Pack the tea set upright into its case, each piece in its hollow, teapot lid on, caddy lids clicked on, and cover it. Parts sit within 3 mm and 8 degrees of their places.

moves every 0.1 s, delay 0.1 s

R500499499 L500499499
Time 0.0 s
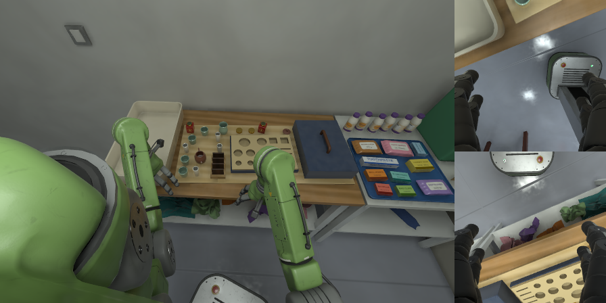C552 R526662318500600500410500544126t518426647i518574647m482574647r482426647e543627248 L436662344500600500590500456126t518574647i518426647m482426647r482574647e458621273 E526553

hold
Le500505502
hold
R501500498
hold
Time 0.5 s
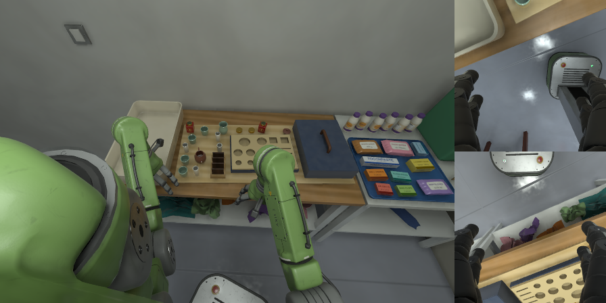C552 R526661318500600500410500544126t518426647i518574647m482574647r482426647e543626248 L436661344500600500590500456126t518574647i518426647m482426647r482574647e458622274 E526553

Le500505500
hold
hold
hold
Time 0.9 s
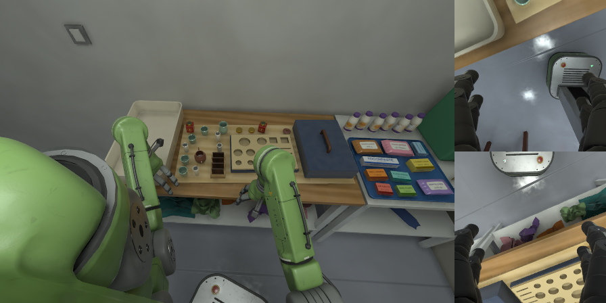C552 R526661318500600500410500544126t518426647i518574647m482574647r482426647e543627248 L436661344500600500590500456126t518574647i518426647m482426647r482574647e458622274 E526553

B504499503
B511496510
B521493520
L503500501 B531490529
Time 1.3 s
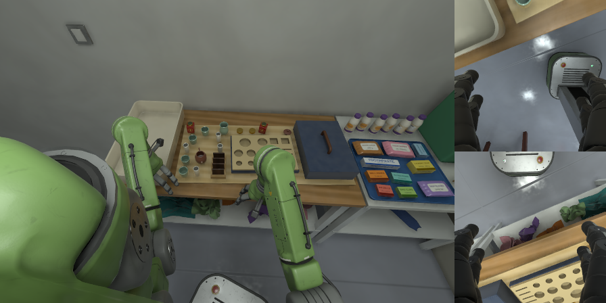C552 R527661319500600500410500544126t518426647i518574647m482574647r482426647e545627251 L436661344500600500590500456126t518574647i518426647m482426647r482574647e459622276 E526553

B540487536
B547485542
B552484548
B556483552
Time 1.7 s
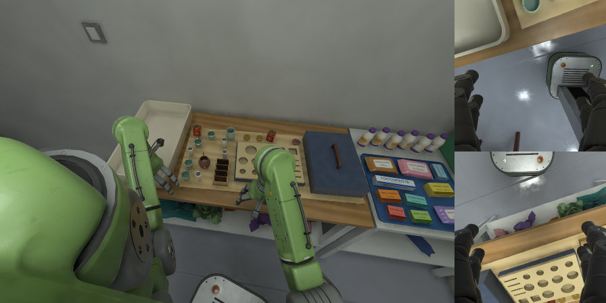C552 R527661318500600500410500544126t518426647i518574647m482574647r482426647e545627252 L436661344500600500590500456126t518574647i518426647m482426647r482574647e459622276 E526553

B558482554
B559482554
B559483553
B555484550
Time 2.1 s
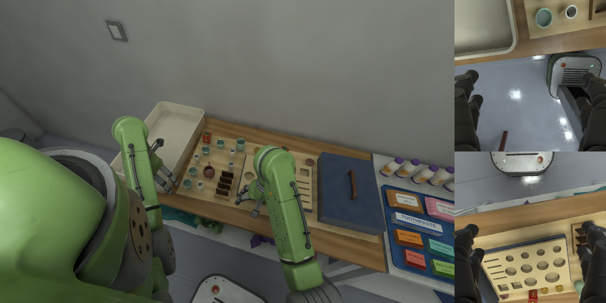C552 R526661318500600500410500544126t518426647i518574647m482574647r482426647e544627251 L436661344500600500590500456126t518574647i518426647m482426647r482574647e459622276 E526553

B551484546
B544486541
B537488534
B528491526
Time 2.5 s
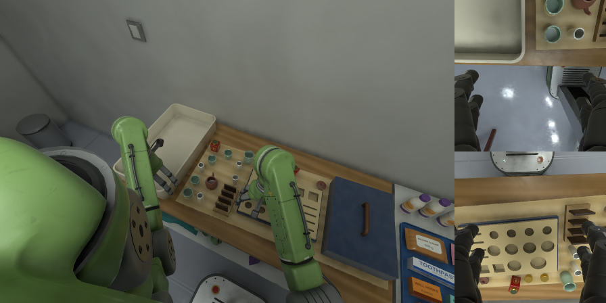C553 R526662317500600500410500544126t518426647i518574647m482574647r482426647e543626248 L435661343500600500590500456126t518574647i518426647m482426647r482574647e457622273 E526553

B519494517
B509497509
hold
hold
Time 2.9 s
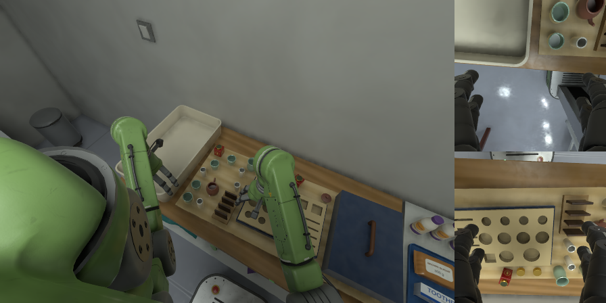C553 R526661317500600500410500544126t518426647i518574647m482574647r482426647e542626246 L435661343500600500590500456126t518574647i518426647m482426647r482574647e457622272 E526553

hold
hold
hold
hold
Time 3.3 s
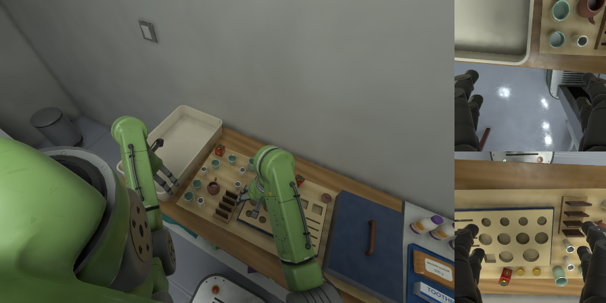C552 R526661318500600500410500544126t518426647i518574647m482574647r482426647e543627249 L436661344500600500590500456126t518574647i518426647m482426647r482574647e458622274 E526553

hold
hold
hold
E494502
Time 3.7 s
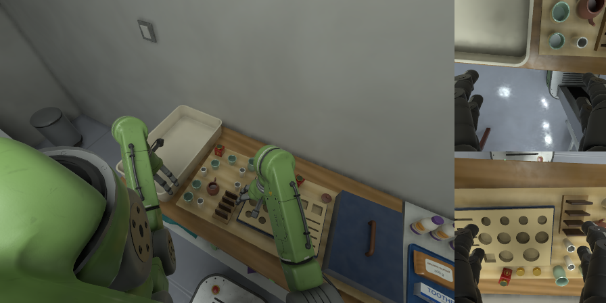C552 R526661318500600500410500544126t518426647i518574647m482574647r482426647e543627248 L436661343500600500590500456126t518574647i518426647m482426647r482574647e457622274 E526553

E473510
E443520
E417530
E408533
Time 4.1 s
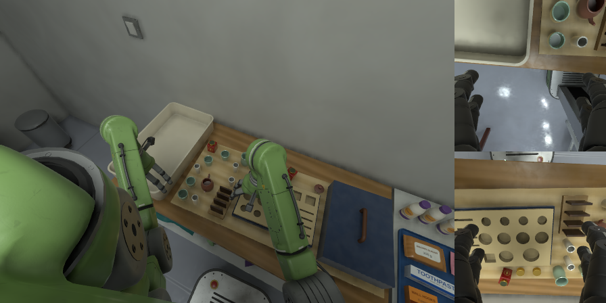C555 R515661322500600500405500532126t518426647i518574647m482574647r482426647e541626254 L422661335500600500595500468126t518574647i518426647m482426647r482574647e453622269 E518555

E423528
hold
L501499499
hold
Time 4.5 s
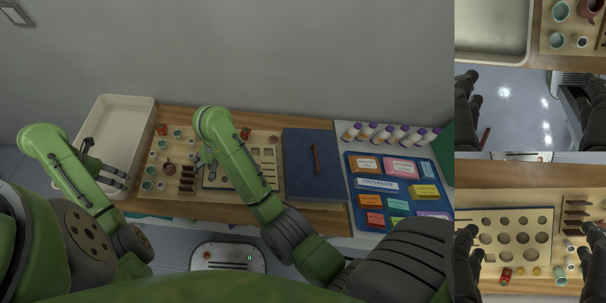C561 R488659324500600500400500502126t518426647i518574647m482574647r482426647e532624268 L395659309500600500600500498126t518574647i518426647m482426647r482574647e444620255 E501562

hold
hold
hold
hold
R516497501t500504500i500496500m500496500r500504500 L504495508500513500500t500495500i500505500m500505500r500495500
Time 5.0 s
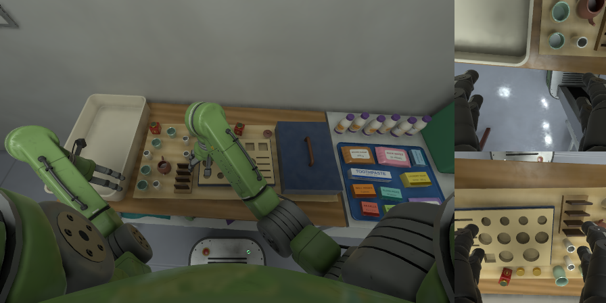C562 R487659324500600500400500501126t518426647i518574647m482574647r482426647e532624268 L394659308500600500600500499126t518574647i518426647m482426647r482574647e444620254 E500562

R532495504t500510500i500490500m500490500r500510500 L508491516500528500500t500490500i500510500m500510500r500490500
R547494506t500512500i500488500m500488500r500511500 L509490518500539500500t500488500i500512500m500512500r500488500
R555493507t500510500i500489500m500489500r500511500 L507492515500545500500t500490500i500511500m500511500r500489500
R559492507t500507500i500489500m500489500r500511500 L506494512500547500500t500493500i500511500m500511500r500489500
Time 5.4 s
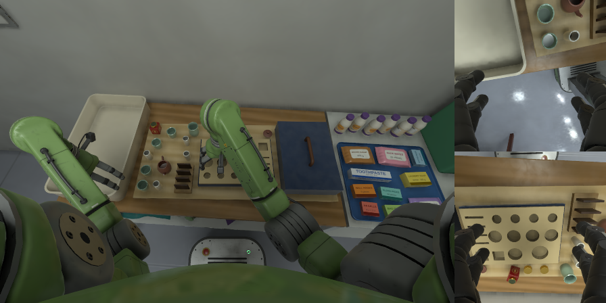C562 R501657326499600500400499500110t518437647i518563647m482563647r482437647e540622264 L396656314500600499591500458110t518563647i518437647m482437647r482563647e442619258 E500562

R560491508t500505500i500489500m500489500r500511500 L505494511501547500500t500495500i500511500m500511500r500489500
R559491508t500505500i500489500m500489500r500511500 L505494511501547500500t500495500i500511500m500511500r500489500
R559491508t500506500i500489500m500489500r500511500 L505495511500548500500t500494500i500511500m500511500r500489500
R560492509t500507500i500489500m500489500r500511500 L505495511500548500500t500493500i500511500m500511500r500489500
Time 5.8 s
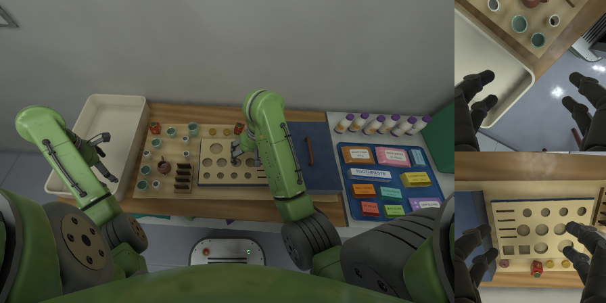C562 R525653330499600500400499500090t518444647i518550647m482550647r482449647e546618260 L398654319500600500543500410090t518556647i518450647m482450647r482550647e440619262 E500562

R561492510t500508500i500489500m500489500r500511500 L505495511500547500500t500492500i500511500m500511500r500489500
R561492509t500509500i500489500m500489500r500511500 L505494511500547500500t500491500i500512500m500512500r500488500
R561492508t500509500i500488500m500488500r500512500 L506494511500547500500t500491500i500512500m500512500r500488500
R560491508t500509500i500495500m500495500r500505500 L505494511500547500500t500491500i500505500m500505500r500495500
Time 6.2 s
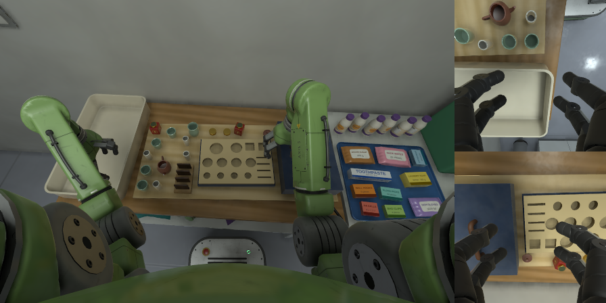C562 R550650334499600500400499501068t518454647i518538647m482538647r482462647e550614262 L400652324500600500476500403067t518546647i518463647m482463647r482537647e439617265 E500562

R560491508t500509500i500494500m500494500r500506500 L505494511500548500500t500491500i500505500m500505500r500495500
R559491508t500511500 L504494511500548500500t500489500i500503500m500503500r500497500
R557493508t500503500i500493499m500493499r500507499 L504494510500547500500t500497500i500508499m500508499r500492499
R547493507t500511498i500481495m500481495r500520495e515489515 L505494510500547500500t500489498i500520495m500520495r500480495
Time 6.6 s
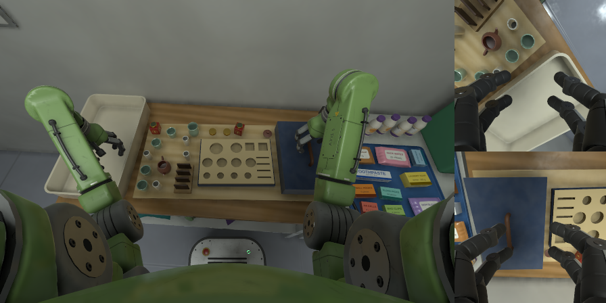C562 R575647337499600500400499501049t518466647i518531647m482531647r482469647e556610269 L401650329500600500419499441049t518534647i518469647m482469647r482531647e438615268 E500562

R535494506t500504500i500500499m500500499r500501500 L505494511500548500500t500497500i500501500m500501500r500499500
R519496503t500503500i500504501m500504501 L505494512500548500500t500497500i500495501m500495501r500505501
Rr500490502 L505495512500546499500i500490502m500490502r500510502
L506493515501540499500
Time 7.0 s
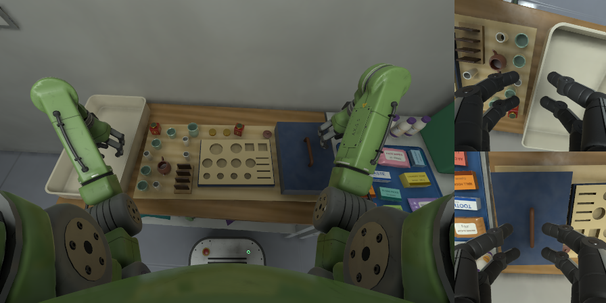C562 R587646339499600500400499501041t518471647i518527646m482527646r482473647e559608272 L403649335499600499400500506041t518530647i518473646m482473646r482527646e437613272 E500562

R500499499 L507492516501532500500
L505494511500518500500
L502497504500506500500
hold
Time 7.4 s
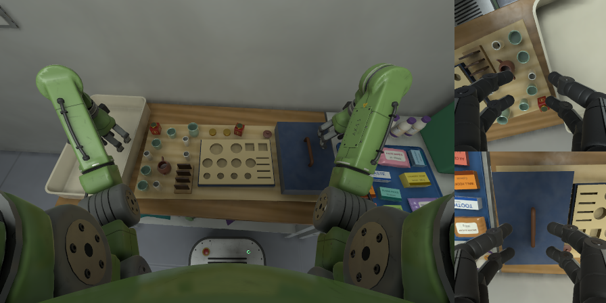C562 R587646339500600500400500501043t518470647i518530647m482530647r482470647e559608272 L406646340500600499410501543043t518530647i518470647m482470647r482530647e437611275 E500562

hold
hold
hold
R499499499 L500499498
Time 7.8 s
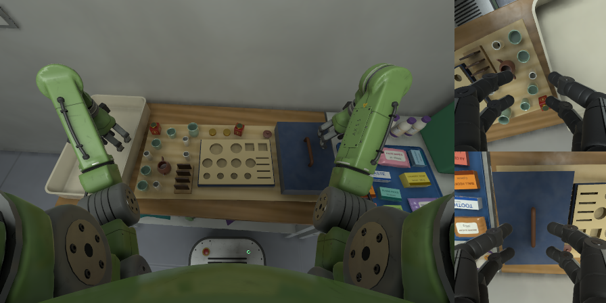C562 R587646339500600500400500501043t518470647i518530647m482530647r482470647e559608272 L406646340500600500410500543043t518530647i518470647m482470647r482530647e437611275 E500562

L500499498
R500499498 L500499498
hold
hold
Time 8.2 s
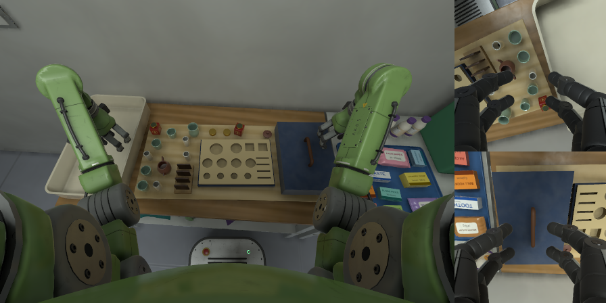C562 R587646339500600500400500501043t518470647i518530647m482530647r482470647e559608272 L406646340500600500410500543043t518530647i518470647m482470647r482530647e437611275 E500562

hold
L502513498500501500500e502506496
L504527498500503500500
L506539497500506500500e505519491
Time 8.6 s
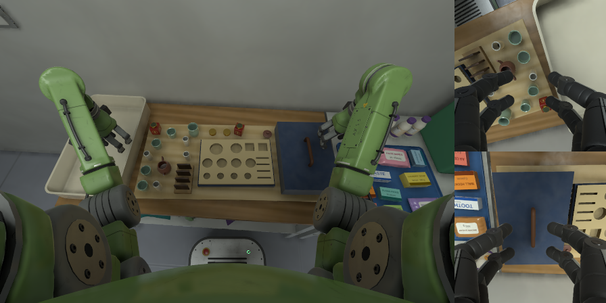C562 R587646339500600500400500501043t518470647i518530647m482530647r482470647e559608272 L406651340500600499410500544043t518530647i518470647m482470647r482530647e437614274 E500562

L506543498501509500500
L506547497501510500500
L506547497501511500500
L506547497500511501500
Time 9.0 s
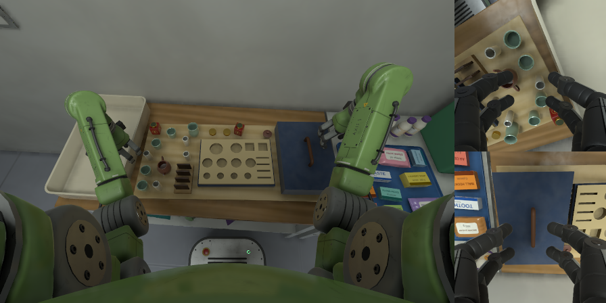C562 R587646339500600500400500501043t518470647i518530647m482530647r482470647e559608272 L409670339500600500417501556043t518530647i518470647m482470647r482530647e440624270 E500562

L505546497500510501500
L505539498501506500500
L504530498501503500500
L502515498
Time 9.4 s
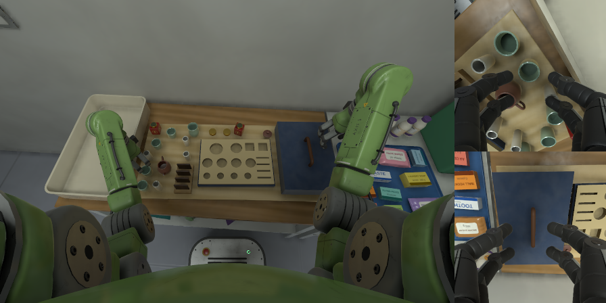C562 R587646339500600500400500501043t518470647i518530647m482530647r482470647e559608272 L411687339500600499423501564043t518530647i518470647m482470647r482530647e441630268 E500562

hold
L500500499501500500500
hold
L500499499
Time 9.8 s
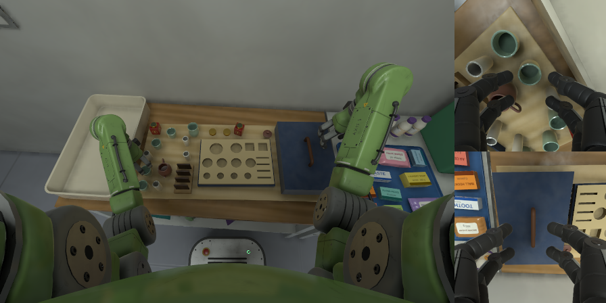C562 R587646339500600500400500501043t518470647i518530647m482530647r482470647e559608272 L411688338500600500424500565043t518530647i518470647m482470647r482530647e441631267 E500562

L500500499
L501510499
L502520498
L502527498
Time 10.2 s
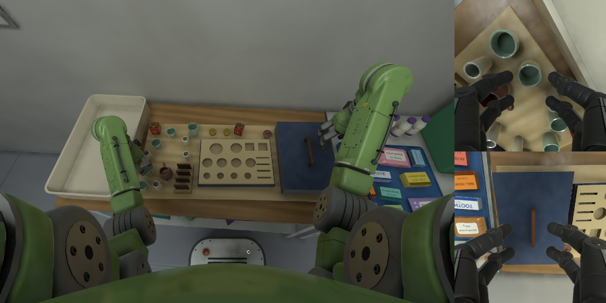C562 R587646339500600500400500501043t518470647i518530647m482530647r482470647e559608272 L411693338500600500424500565043t518530647i518470647m482470647r482530647e441632267 E500562

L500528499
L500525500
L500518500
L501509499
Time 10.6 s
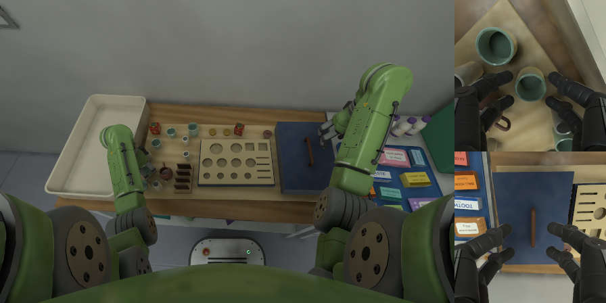C562 R587646339500600500400500501043t518470647i518530647m482530647r482470647e559608272 L412703338500600499424500565043t518530647i518470647m482470647r482530647e441634268 E500562

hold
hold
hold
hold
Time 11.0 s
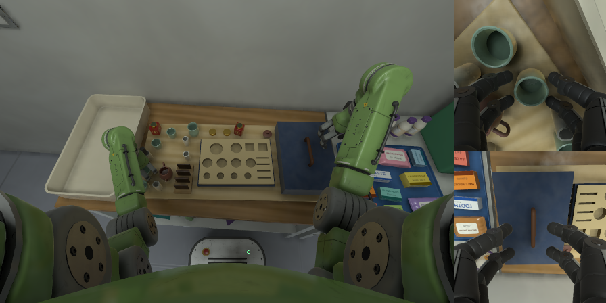C562 R587645339500600500400500501043t518470647i518530647m482530647r482470647e559608272 L412704338500600500424500565043t518530647i518470647m482470647r482530647e441634267 E500562

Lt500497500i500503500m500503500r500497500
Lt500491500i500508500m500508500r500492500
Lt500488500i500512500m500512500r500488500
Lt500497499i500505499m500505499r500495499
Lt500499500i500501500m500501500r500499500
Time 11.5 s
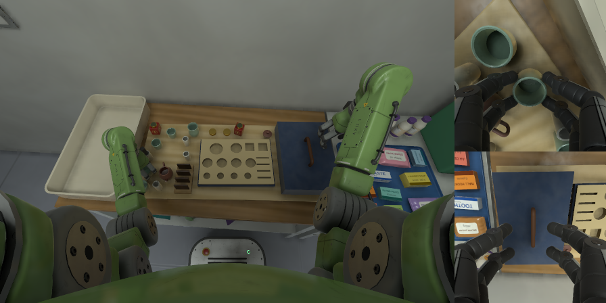C562 R587646339500600500400500501043t518470647i518530647m482530647r482470647e559608272 L412704338500600500424500565027t518521647i518478647m482478647r482521647e442634267 E500562

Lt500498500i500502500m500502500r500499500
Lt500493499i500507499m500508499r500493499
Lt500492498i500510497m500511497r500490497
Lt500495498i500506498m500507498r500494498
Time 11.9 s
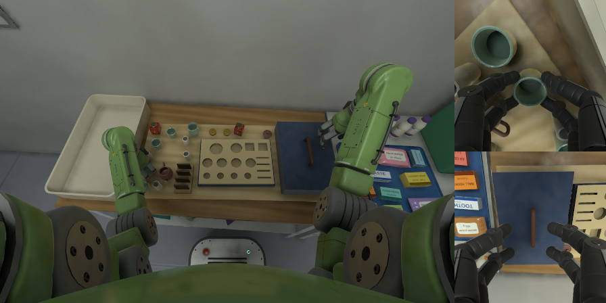C562 R587646339500600500400500501043t518470647i518530647m482530647r482470647e559608272 L412704338500600500424500565024t519520647i518480646m482479647r482520646e442634267 E500562

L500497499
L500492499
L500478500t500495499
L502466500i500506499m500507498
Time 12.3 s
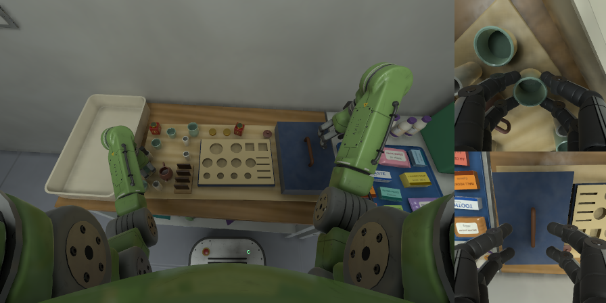C562 R587646339500600500400500501043t518470647i518530647m482530647r482470647e559608272 L412700338500600500424500564024t519520646i518480646m482479647r482520646e442633267 E500562

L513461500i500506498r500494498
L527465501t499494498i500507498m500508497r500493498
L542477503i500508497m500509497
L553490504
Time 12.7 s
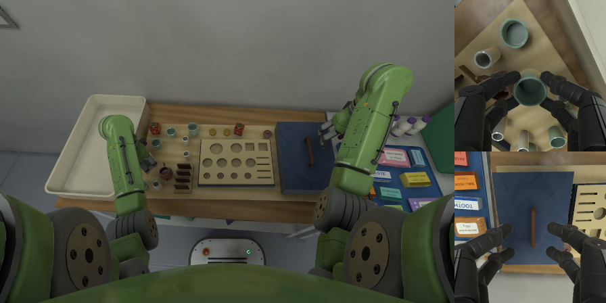C562 R587645339500600500400500501043t518470647i518530647m482530647r482470647e559608272 L422686339499600501424499564024t519520647i518480646m482480646r482520646e445630265 E500562

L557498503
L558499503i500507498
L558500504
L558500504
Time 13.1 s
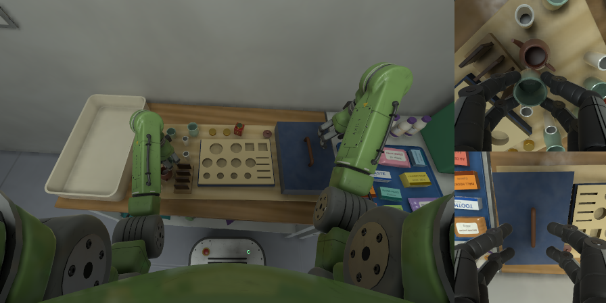C562 R587646339500600500400500501043t518470647i518530647m482530647r482470647e559608272 L446686341499600500424499564024t518520647i518480646m482480646r482520646e449629264 E500562

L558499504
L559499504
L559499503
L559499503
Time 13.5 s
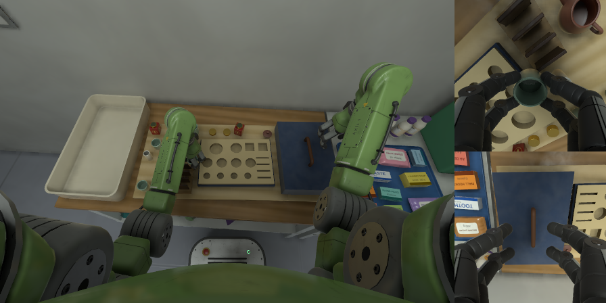C562 R587646339500600500400500501043t518470647i518530647m482530647r482470647e559608272 L470686343499600500424499564024t518520647i518480646m482480646r482520646e454628267 E500562

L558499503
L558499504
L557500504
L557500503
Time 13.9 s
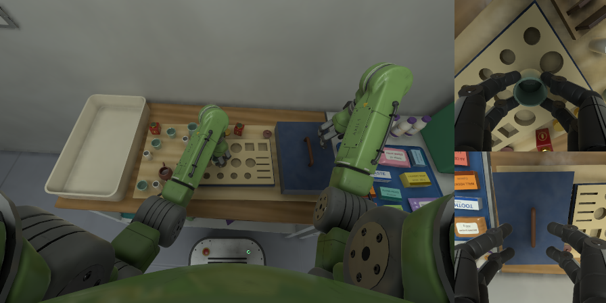C562 R587646339500600500400500501043t518470647i518530647m482530647r482470647e558608272 L494686345499600500424499565023t518520647i518480646m482480646r482520646e462625275 E500562

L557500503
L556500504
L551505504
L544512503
